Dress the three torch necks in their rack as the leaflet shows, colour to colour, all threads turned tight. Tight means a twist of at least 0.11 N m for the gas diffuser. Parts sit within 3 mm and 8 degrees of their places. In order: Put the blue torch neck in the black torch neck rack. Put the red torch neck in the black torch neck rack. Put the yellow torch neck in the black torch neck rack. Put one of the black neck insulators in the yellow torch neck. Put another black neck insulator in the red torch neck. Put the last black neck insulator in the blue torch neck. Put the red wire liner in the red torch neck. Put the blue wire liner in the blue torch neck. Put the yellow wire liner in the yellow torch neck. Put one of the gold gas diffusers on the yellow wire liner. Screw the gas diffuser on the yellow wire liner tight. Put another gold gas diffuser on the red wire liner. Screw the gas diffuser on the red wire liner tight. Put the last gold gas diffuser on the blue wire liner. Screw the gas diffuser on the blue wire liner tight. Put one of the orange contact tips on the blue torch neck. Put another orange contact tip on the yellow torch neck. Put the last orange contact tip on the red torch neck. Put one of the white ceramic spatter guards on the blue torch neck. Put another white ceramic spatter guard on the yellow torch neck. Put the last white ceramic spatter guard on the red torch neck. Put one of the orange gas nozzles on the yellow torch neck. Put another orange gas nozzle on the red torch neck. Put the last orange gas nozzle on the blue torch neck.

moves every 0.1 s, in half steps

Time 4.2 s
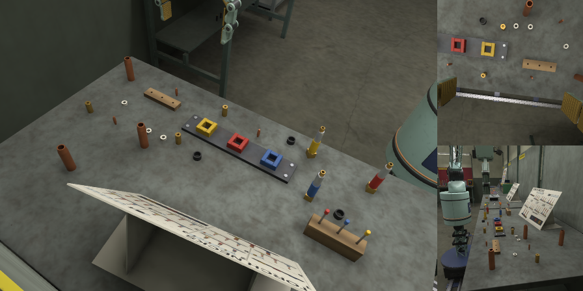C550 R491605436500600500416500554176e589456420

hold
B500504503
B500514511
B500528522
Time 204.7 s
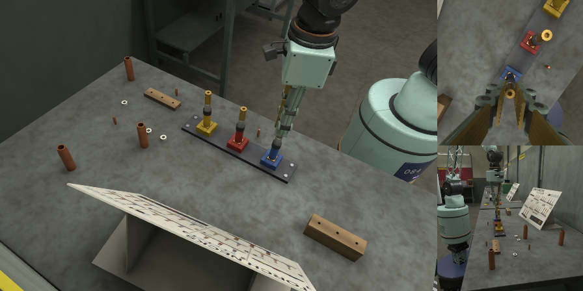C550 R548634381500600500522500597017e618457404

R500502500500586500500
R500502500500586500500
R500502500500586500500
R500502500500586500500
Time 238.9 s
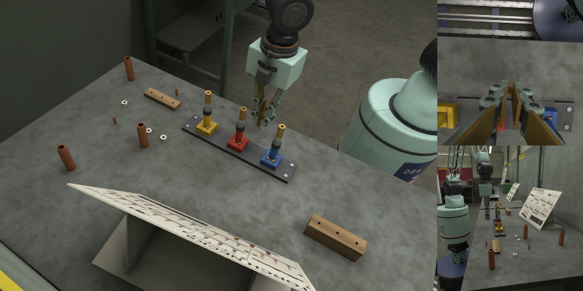C550 R541656407500600500579500439007e594466413

R504474486
R505448472
R509424462
R512416457
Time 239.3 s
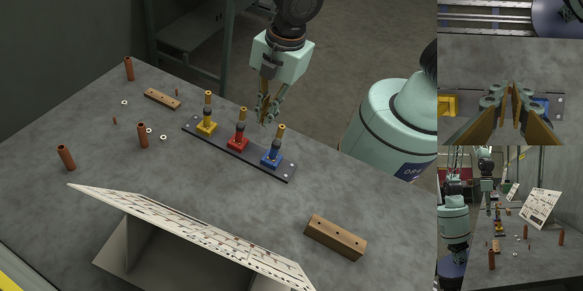C550 R542647402499600500579501439007e603462411

R516408451
R514408447
R515412441
R516422437
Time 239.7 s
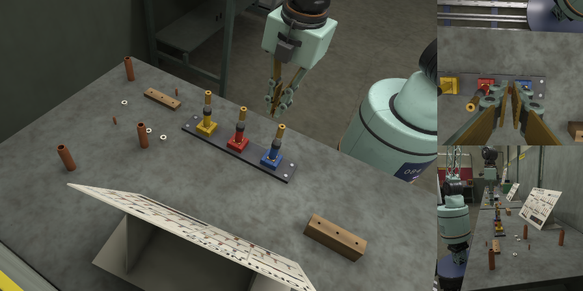C550 R546628392499600501579501439007e622455410

R516458437
R512494444
R506516465
R501512486
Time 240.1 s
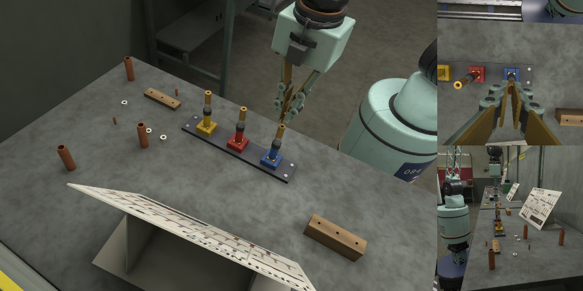C550 R548624381500600502579501439007e625454406

hold
hold
hold
R501500499
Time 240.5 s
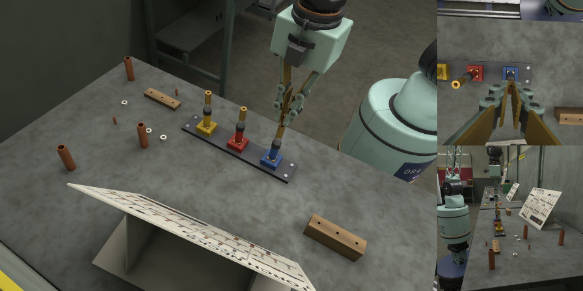C550 R548625381500600500579500439007e625454407

hold
hold
R501502499
R503506500
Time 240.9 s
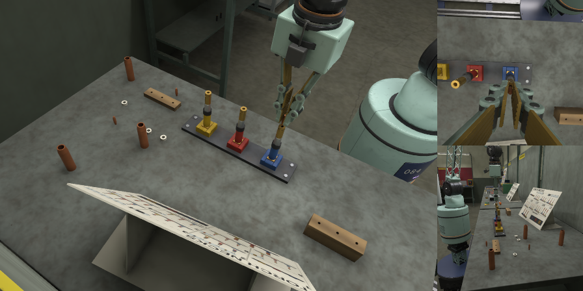C550 R548625381500600500579500439007e625454407

R504510499
R501512499
R501512499
R500514500
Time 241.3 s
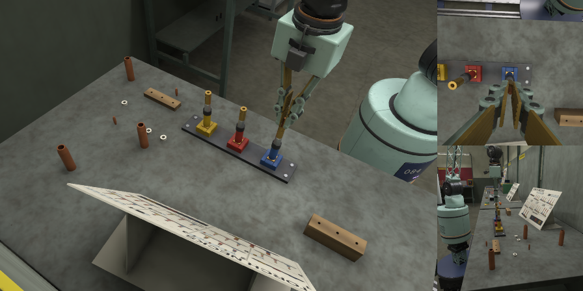C550 R549627381500600500579500439007e623455406

hold
hold
hold
R500502500500500500515
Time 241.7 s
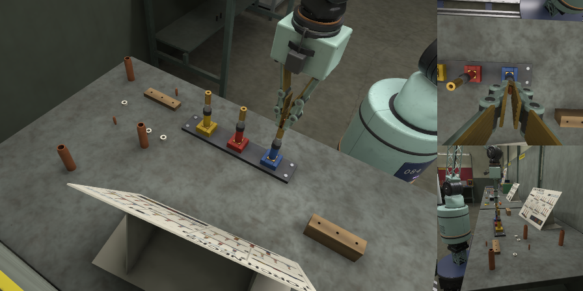C550 R549628381500600500579500439007e623455406

hold
hold
hold
hold
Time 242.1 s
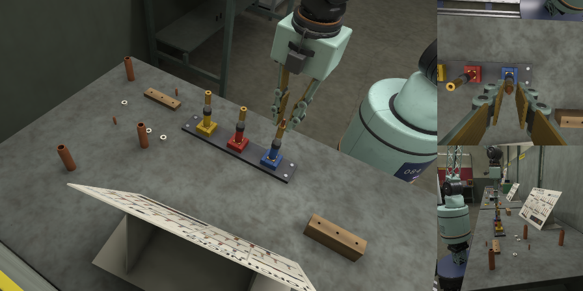C550 R549628381500600500579500439023e622455406

hold
R499466501
R493436504
R468428509500496500500
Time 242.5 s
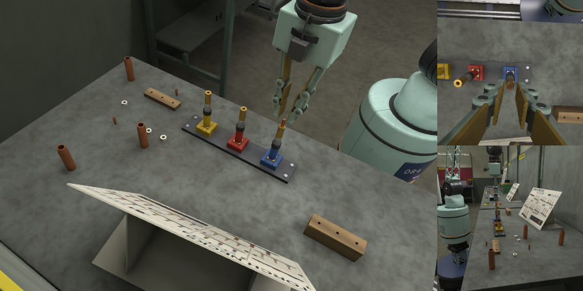C550 R548620381500600500579500439023e627454407

R435454517500490500504
R408486526501486499500
R398510532500484500500
R389526532500482500500
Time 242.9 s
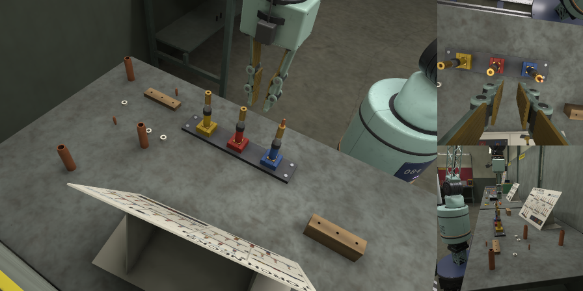C550 R529618386501600499585499448027e619456409

R391526530501482501500
R392526529503482503500
R394528528501482504500
R393530530501482504500
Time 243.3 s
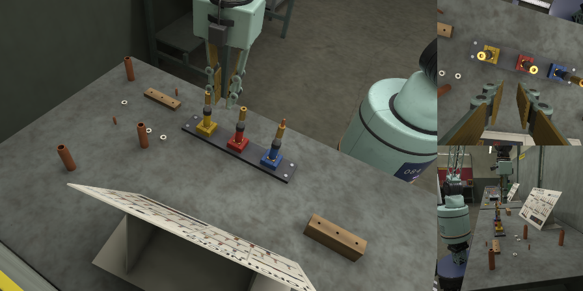C550 R508623392502600499591497459027e599464409

R391532530501484504500
R389534532502484506500
R390534533502482506500
R393534530500482506500
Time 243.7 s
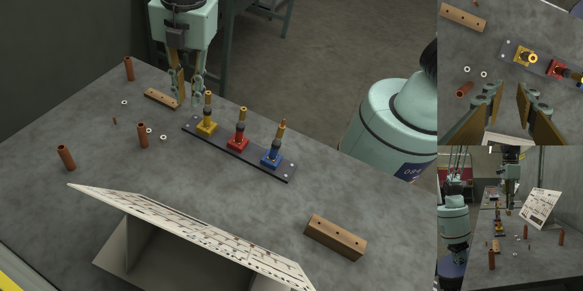C550 R486629399502600500596498471027e581474410

R392536529500482506500
R393538530501482504500
R390538533502482506500
R390538533500482506500
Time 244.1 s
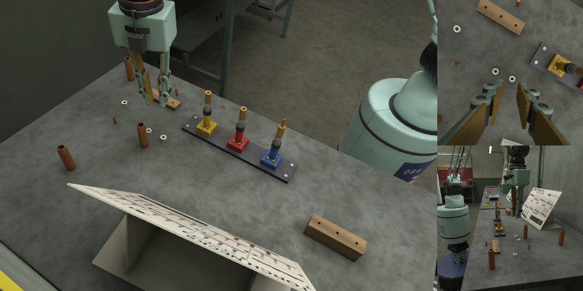C550 R464636405503600500598497483027e564486412

R392540532500482506505
R396546531500482506500
R402554528501482507500
R406560530501484507500
